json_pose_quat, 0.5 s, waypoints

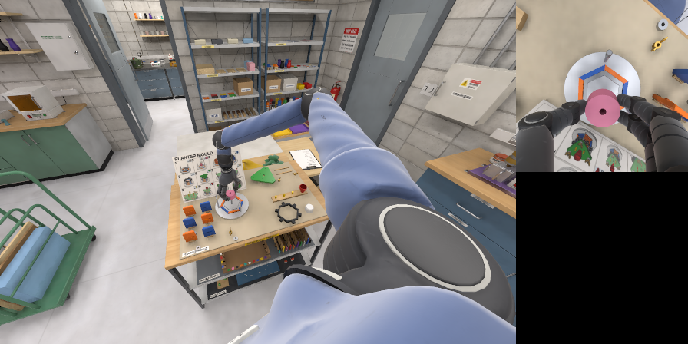R 749 -401 985, -1 1 -100, -13 99 1, 46, tips 0 -35 176, 15 33 178, -15 33 178. Base. Camera 122 -65 1751, 57 -50 -65, -66 -75 0
{"arm": {"position": [0.749, -0.401, 0.985], "rotation": [0.007, 0.065, -0.998, -0.003], "gripper": 0.046, "thumb": [0.000, -0.035, 0.176], "index": [0.015, 0.033, 0.178], "middle": [-0.015, 0.033, 0.178]}, "base": [0.000, 0.000, 0.000]}

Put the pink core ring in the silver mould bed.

{"arm": {"position": [0.748, -0.400, 0.972], "rotation": [0.005, 0.065, -0.998, -0.003], "gripper": 0.031, "thumb": [0.000, -0.021, 0.172], "index": [0.015, 0.021, 0.175], "middle": [-0.015, 0.021, 0.175]}}
